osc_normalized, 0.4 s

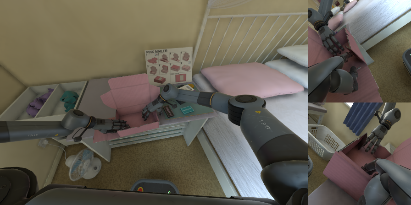R 532 34 775, 0 5 -100, -36 93 4, 96, tips 17 -9 121, 29 106 123, 6 109 124, -18 107 121. L 394 284 767, 0 0 -100, -38 93 0, 51, tips 28 -82 92, 34 -146 92, 6 -153 101, -22 -144 97. Base. Head 3 48. Camera 126 4 1364, 67 4 -74, 5 -100 0

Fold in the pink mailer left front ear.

[0.000, 0.000, 0.000, 0.000, 0.000, 0.000, -0.78, 0.007, -0.005, 0.005, 0.000, 0.000, 0.000, 0.000, -0.008, 0.000, 0.000, 0.000, 0.000, 0.000, 0.000, 0.000, 0.000, 0.000, 0.000, -0.04, 0.000, 0.000, 0.000, -0.003, 0.036, 0.050, 0.000, 0.000, 0.000, 0.000, 0.000, 0.000, 0.000, 0.000, 0.000, 0.000, 0.000]
